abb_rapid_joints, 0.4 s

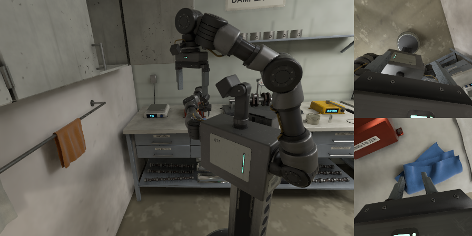R joints 85 125 74 42 82 -22 71, -481 -683 989, -33 -24 -91, -60 80 1, 45. L joints 166 -7 -122 53 18 115 -106, 314 -40 1469, 0 0 -100, 0 -100 0, 110. Torso joints 680. Camera 764 424 1611, -59 -73 -36, -76 64 -6
T_ROB_R: MoveAbsJ [85.0,124.7,74.4,41.8,81.8,-21.5,71.3], vmax, fine, tool0;
T_ROB_R: g_MoveTo 44.8;
T_ROB_L: MoveAbsJ [166.4,-7.1,-122.4,52.7,18.5,115.0,-105.7], vmax, fine, tool0;
T_ROB_L: g_MoveTo 110.0;
Set_torso [679.8];

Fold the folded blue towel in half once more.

T_ROB_R: MoveAbsJ [91.8,120.4,74.3,46.1,68.9,-19.3,77.2], vmax, fine, tool0;
T_ROB_R: g_MoveTo 41.7;
T_ROB_L: MoveAbsJ [166.4,-7.0,-122.5,52.9,18.5,115.0,-105.7], vmax, fine, tool0;
